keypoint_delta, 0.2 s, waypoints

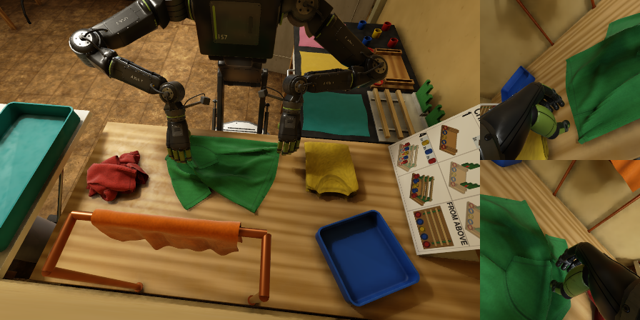R -187 733 471, 0 100 0, 10 0 -99, 30, tips 15 25 124, 21 69 125, 4 69 125, -12 70 122, -28 72 109. L 154 735 506, 0 100 0, 10 0 100, 30, tips 15 -24 124, 21 -69 126, 4 -69 126, -12 -69 122, -28 -72 109. Base. Camera 812, 0 86 52, 100 0 0

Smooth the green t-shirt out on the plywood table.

R505509500494499497509499500t500500500i500501500m500501500r500500500l500499500 L494510498499499496500499505t500500500i500500500m500500500r500500500l500501500
